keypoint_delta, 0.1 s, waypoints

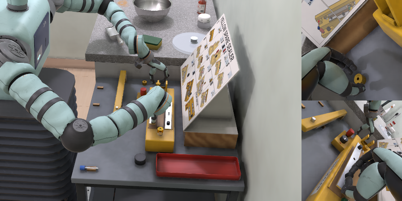R 43 885 1071, 1 100 9, 8 -9 99, 2, tips 14 28 90, 15 47 92, 6 37 53. L 67 943 1396, 0 100 0, -99 0 -13, 29, tips 12 -19 105, 18 -60 105, 4 -60 106. Base. Camera 1769, 2 60 80, 100 -4 0

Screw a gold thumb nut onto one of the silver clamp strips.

R500504500501500504500501495t501507497i501493496m500500500 L501508501495500500504501500t500499500i500500500m500500500 B500500500
